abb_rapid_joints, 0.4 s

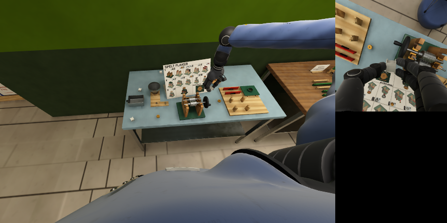R joints 96 60 -113 106 -75 -7 33, 693 -467 229, 2 -8 -100, -22 97 -8, 21, tips 0 -23 176, 15 20 178, -15 21 178. Torso joints 933. Base. Camera 125 -24 902, 53 -11 -84, -20 -98 0
MoveAbsJ [96.0,60.1,-112.9,106.4,-74.6,-6.5,33.0], vmax, fine, tool0;
g_MoveTo 21.1;
Set_thumb [0.0,-22.8,176.2];
Set_index [15.2,20.5,178.3];
Set_middle [-15.2,21.2,178.1];
Set_torso [933.4];
Set_base [0.0,0.0,0.0];

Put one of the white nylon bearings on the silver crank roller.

MoveAbsJ [96.4,57.9,-114.0,111.6,-74.7,-5.9,52.8], vmax, fine, tool0;
g_MoveTo 6.5;
Set_thumb [0.0,-15.5,173.7];
Set_index [15.2,14.7,176.4];
Set_middle [-15.2,15.5,176.3];
Set_torso [934.9];
